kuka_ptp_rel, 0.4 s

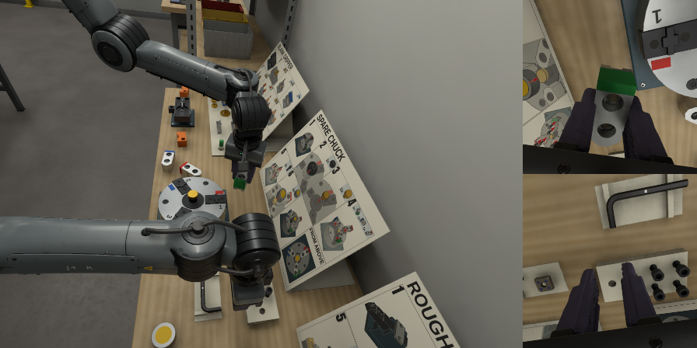R joints 7 0 -1 82 -2 -89 0, 470 -238 112, 0 0 -100, -5 100 0, 27. L joints 26 -1 -22 63 -59 -85 149, 500 72 138, 3 7 -100, -93 36 0, 31. Torso joints 699. Base. Camera 404 -433 663, 20 68 -70, 98 -13 15

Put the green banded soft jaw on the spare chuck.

R: PTP_REL {A1 0.09, A2 -0.01, A3 -0.02, A4 -0.04, A5 0.01, A6 -0.02, A7 0.01}
L: PTP_REL {A1 -13.51, A2 -6.68, A3 2.68, A4 17.81, A5 0.43, A6 -13.57, A7 -3.61}
L: GRIP(0.0)
